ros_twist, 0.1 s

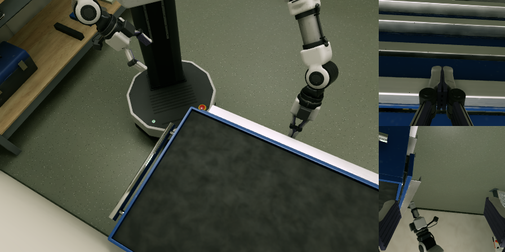R 440 -100 1081, 21 55 -81, -94 35 0, 96. L 760 276 917, 30 -29 -91, 70 72 0, 0. Camera 1087 -117 1766, -47 9 -88, 28 96 -5

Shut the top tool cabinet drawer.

right_twist: {linear: {x: 0.000, y: 0.000, z: 0.000}, angular: {x: 0.00, y: 0.00, z: 0.00}}
right_gripper: {position: 0.096}
left_twist: {linear: {x: 0.000, y: 0.000, z: 0.000}, angular: {x: 0.00, y: 0.00, z: 0.00}}
left_gripper: {position: 0.000}
